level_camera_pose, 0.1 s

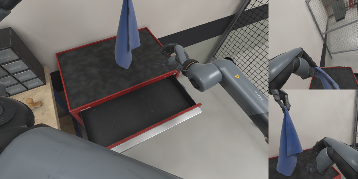R 122 444 450, -62 66 43, 27 -34 90, 37, tips 17 20 123, 26 73 125, 6 73 124, -15 73 121. L -34 217 582, 26 96 7, -54 20 -82, 0, tips 15 -39 124, 24 -51 125, 6 -51 124, -13 -47 121. Camera 1622, 0 84 54, 100 0 0
R530611363438566543527466590037t500500500i500500500m500500500r500500500 L491554396526596507446520418000t500500500i500500500m500500500r500500500

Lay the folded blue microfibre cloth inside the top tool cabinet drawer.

R531614363434563541534476591036i500501499r500499500 Lt507463480i498523489m500510494
